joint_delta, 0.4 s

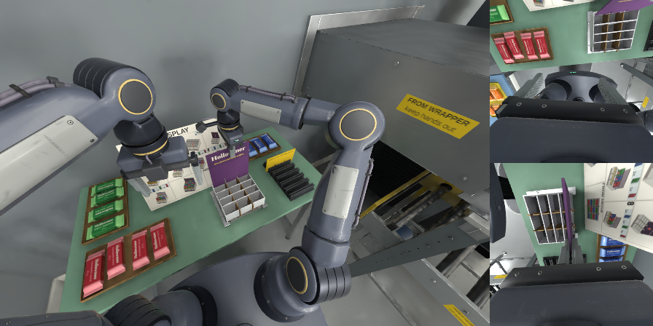R joints 6 36 49 81 -42 90 -55, 475 -91 1099, 0 0 -100, 98 19 0, 2. L joints -37 4 8 93 -15 97 45, 300 81 1211, 0 0 -100, 0 -100 0, 110. Torso joints 523. Base. Camera 48 -21 1534, 63 -18 -75, -27 -96 0

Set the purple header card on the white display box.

R520513487552488437512498 B500500500
